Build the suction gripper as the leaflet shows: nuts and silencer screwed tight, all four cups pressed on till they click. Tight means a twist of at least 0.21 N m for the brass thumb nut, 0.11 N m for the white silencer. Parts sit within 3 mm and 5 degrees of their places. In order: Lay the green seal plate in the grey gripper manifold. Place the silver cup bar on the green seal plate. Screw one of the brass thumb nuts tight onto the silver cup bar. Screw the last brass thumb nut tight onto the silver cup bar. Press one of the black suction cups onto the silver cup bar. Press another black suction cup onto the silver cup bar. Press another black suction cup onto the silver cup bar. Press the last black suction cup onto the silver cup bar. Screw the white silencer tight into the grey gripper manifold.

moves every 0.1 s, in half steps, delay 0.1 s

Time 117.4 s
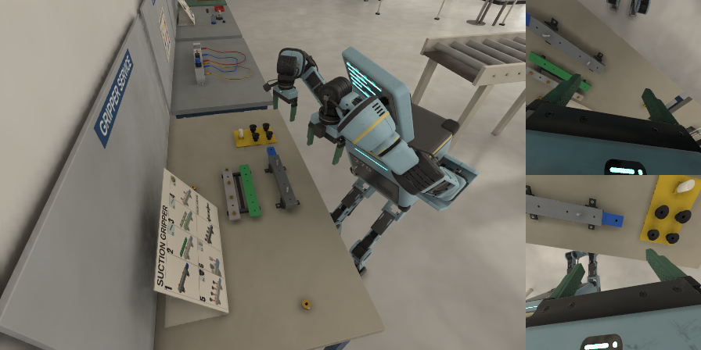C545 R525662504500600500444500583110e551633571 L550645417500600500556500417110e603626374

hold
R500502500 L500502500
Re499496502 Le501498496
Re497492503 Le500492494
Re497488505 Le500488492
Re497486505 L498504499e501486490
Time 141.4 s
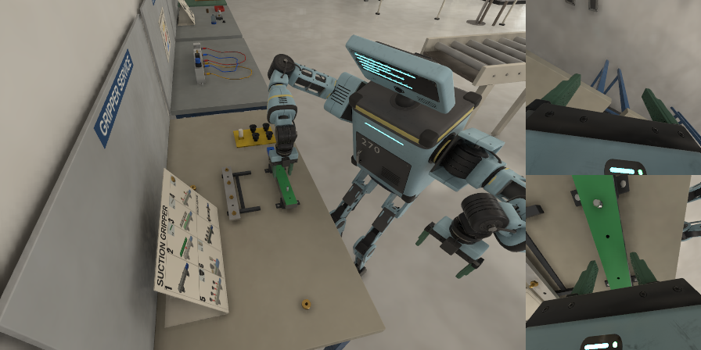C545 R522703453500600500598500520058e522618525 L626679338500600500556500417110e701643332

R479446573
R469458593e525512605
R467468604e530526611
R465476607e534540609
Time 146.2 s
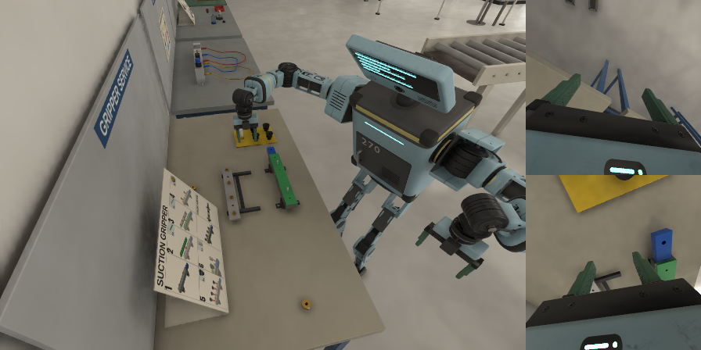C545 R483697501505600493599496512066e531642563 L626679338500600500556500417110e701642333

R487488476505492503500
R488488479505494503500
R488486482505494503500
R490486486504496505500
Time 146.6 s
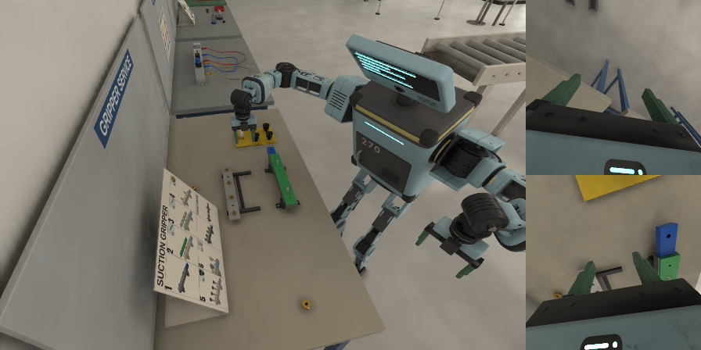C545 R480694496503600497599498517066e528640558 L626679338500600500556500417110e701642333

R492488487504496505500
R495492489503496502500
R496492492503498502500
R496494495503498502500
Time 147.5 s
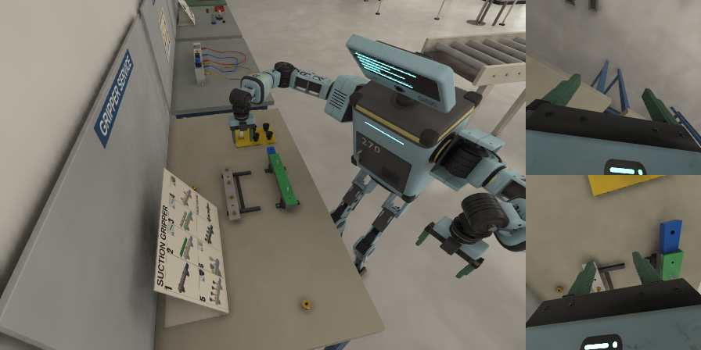C545 R478692494500600500598500520066e526638554 L626679338500600500556500417110e701642333

R531514553e531496553
R546522581e550506579
R555526592
R560530600
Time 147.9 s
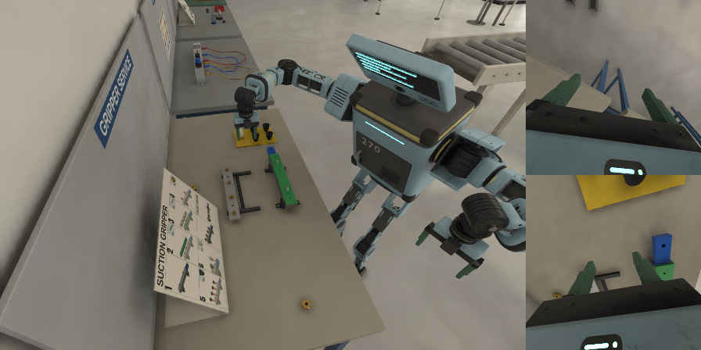C545 R488696509500600500598500520066e536641569 L626679339500600500556500417110e701643333

R559526597
R555526589
R548522575
R526512543
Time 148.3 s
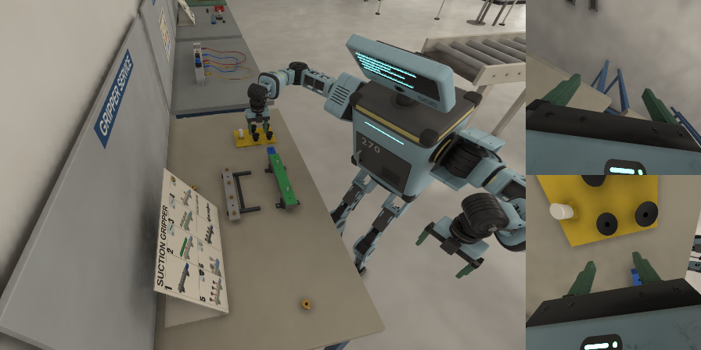C545 R498701526500600500598500520066e553651583 L626679339500600500556500417110e701642333

hold
hold
R498500499
hold
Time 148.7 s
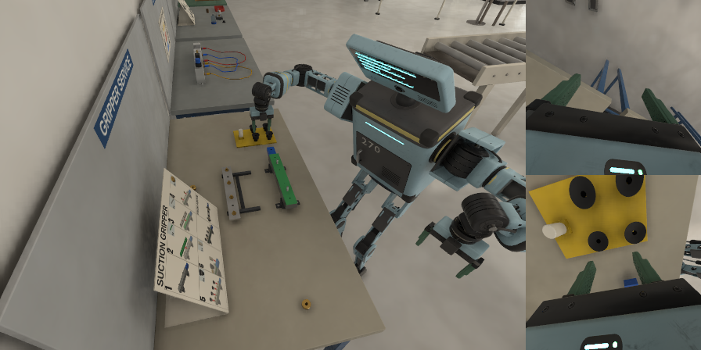C545 R500702529500600500598500520066e554652584 L626679338500600500556500417110e701642333

hold
hold
Re503514500
Re503520500
Re501526498 Le500498500
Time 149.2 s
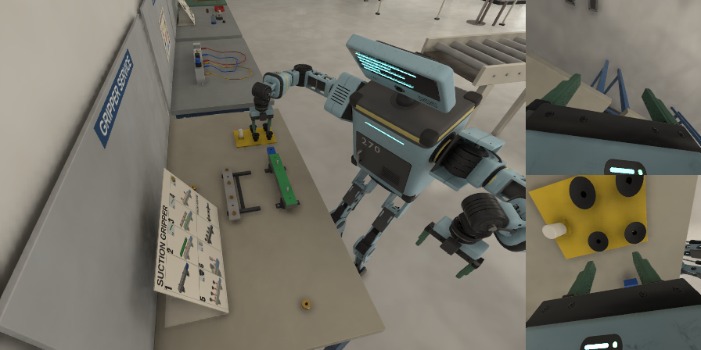C545 R500702529500600500598500520066e554652584 L626679338500600500556500417110e701642333

hold
Re499528494
Le502500501
Re499526494
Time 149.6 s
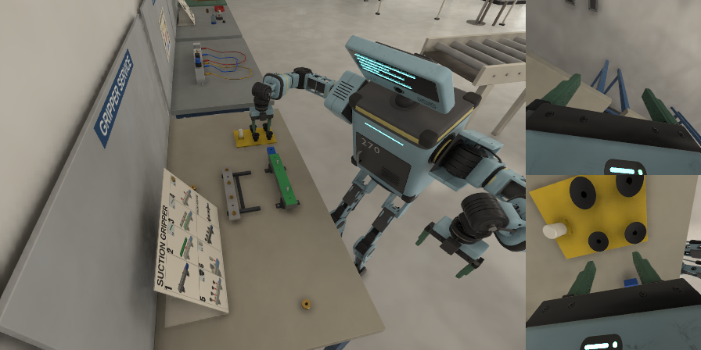C545 R500701529500600500598500520066e554658584 L626679339500600500556500417110e701642333

Le500504500
Re501524496
Re500532493
Re498536489
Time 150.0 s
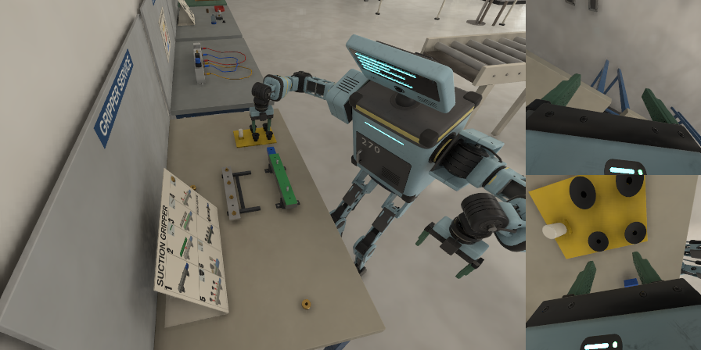C545 R500702529500600500598500520066e554664582 L626679338500600500556500417110e701642333

Re500536490
Re499540487
Re499542484
hold
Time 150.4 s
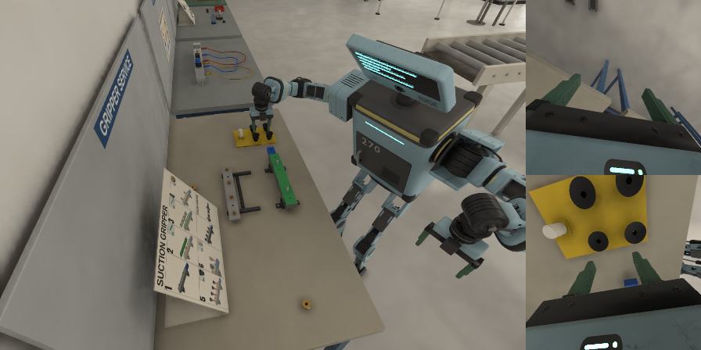C545 R500702529500600500598500520066e553672579 L626679338500600500556500417110e701642333

hold
R502500501500500500500
hold
R500500500
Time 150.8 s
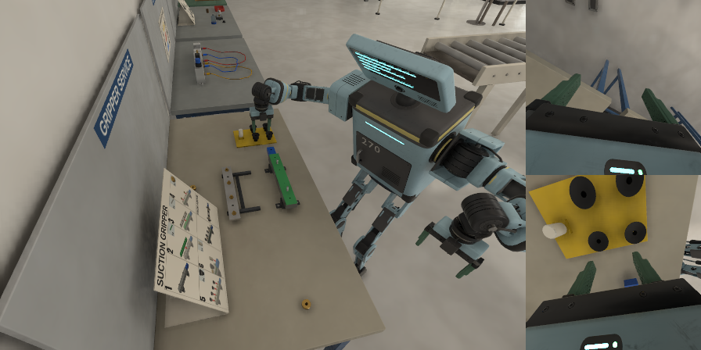C545 R500702529500600500598500520066e553673579 L626679338500600500556500417110e701642333

R498500499
R487502476494500508500e494488501
R473506445487500518500e489474502
R459510415482500526500e480478493
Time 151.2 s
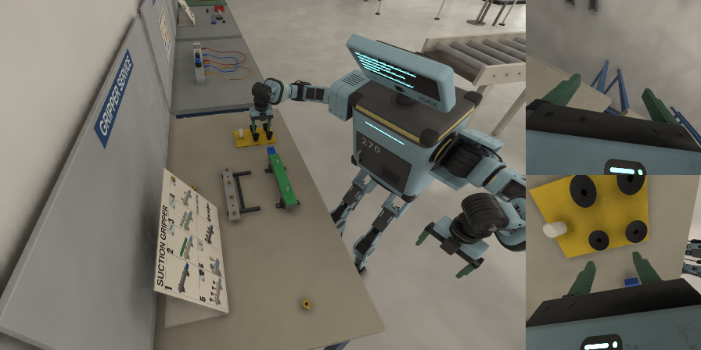C545 R498703524494600496598507520066e552671579 L626679339500600500556500417110e701642333

R449510399477500533500e477496484
R449510399478500531500e473506476
R457508407481500523500e466514464
R463506413486500517500e465524459
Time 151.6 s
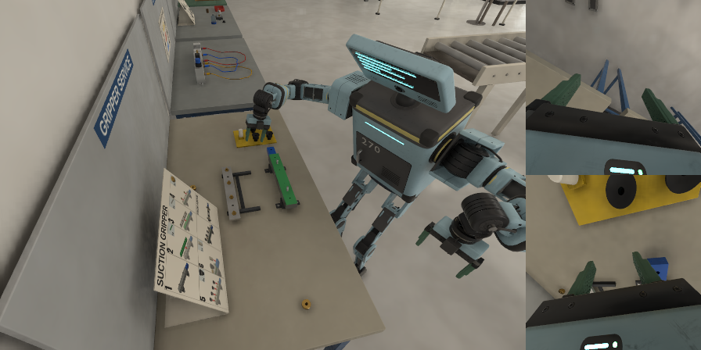C545 R489705506476596484595527518066e546670574 L626679338500600500556500417110e701642333

R465506414491500513500
R465506410
R465508407499500502500
R463508399505500493500
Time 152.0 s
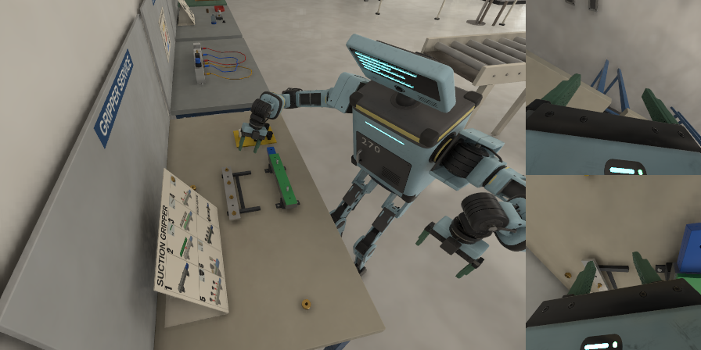C545 R480706485469593479593534516066e536681558 L626679339500600500556500417110e701642333

R464510390511500484500
R467508387516500477500
R470506389518498474500e447474346
R473504403517498475500e460456362
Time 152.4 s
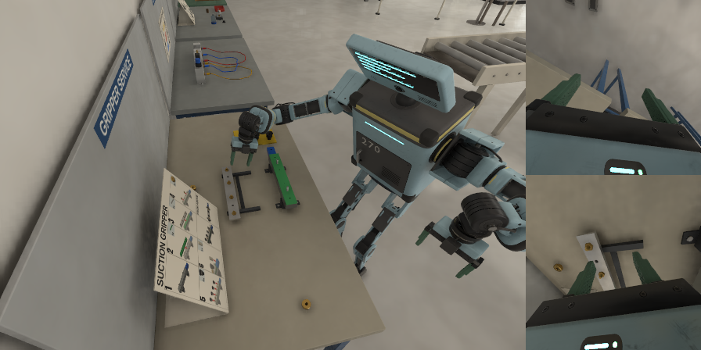C545 R472708462485598489597517519066e524681526 L626679338500600500556500417110e701642333

R475504417515500479500
R478504426513502482500
R480506430509500487500
R481504440505500493500
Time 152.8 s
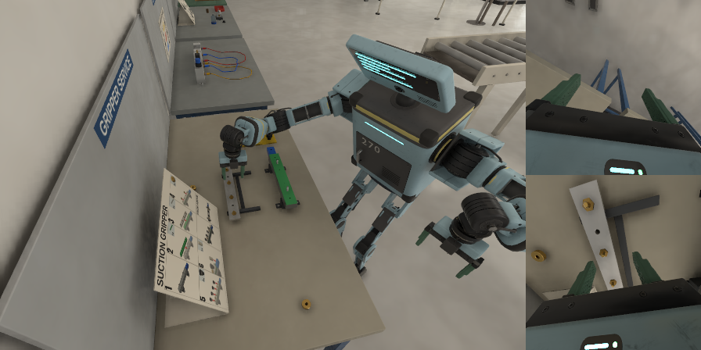C545 R468709447498600498598502520066e520671500 L626679339500600500556500417110e701642333

R486502464
R495502489500500500500
hold
hold
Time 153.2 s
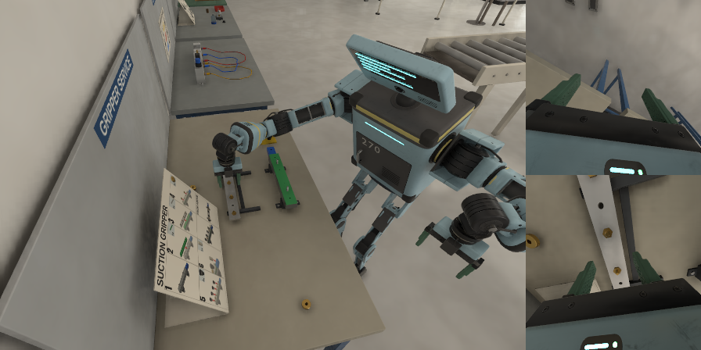C545 R466709441500600500598500520066e520667493 L626679338500600500556500417110e701642333

hold
hold
R498514499
R498528499
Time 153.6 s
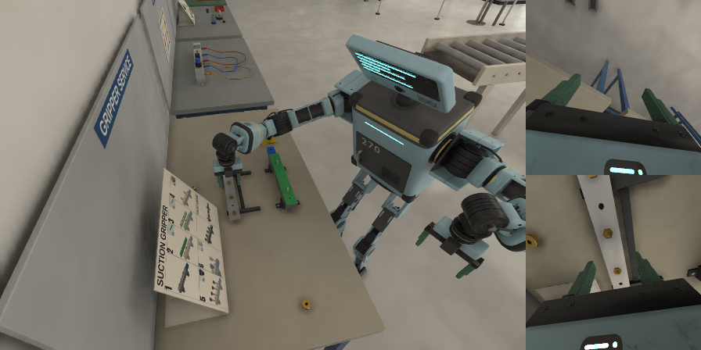C545 R466710441500600500598500520066e521668493 L626679338500600500556500417110e701642333

R500536497
R500536497
R500532500
R502524501
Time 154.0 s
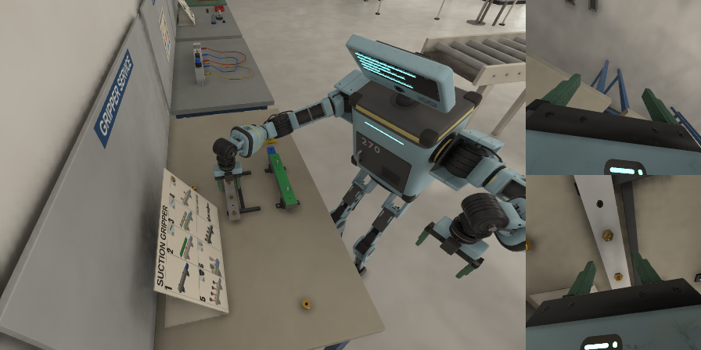C545 R466718440500600500598500520066e521671493 L626679338500600500556500417110e701642333

R500514500
hold
hold
R500500500500500500460
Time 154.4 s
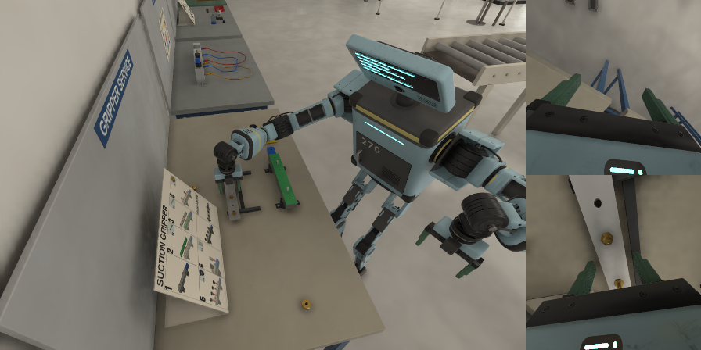C545 R466719440500600500598500520066e522671493 L626679338500600500556500417110e701642333

R500500500500500500460
R500500500500500500460
R500500500500500500460
R500500500500500500490
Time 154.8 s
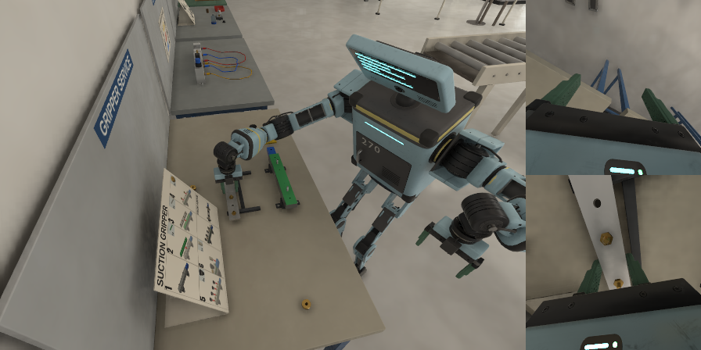C545 R466719440500600500598500520043e522671493 L626679338500600500556500417110e701642333

R500500500500500500490
R500500500500500500490
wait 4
R515476503
R533452506
R555438512
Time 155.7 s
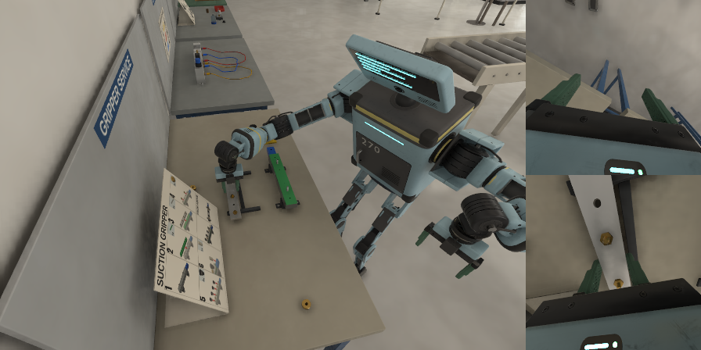C545 R470714441500600500598500520043e521672497 L626679338500600500556500417110e701642333

R578442518e491508565
R593450521e487494574
R597456521501500498500e487478574
R599460523e488468567
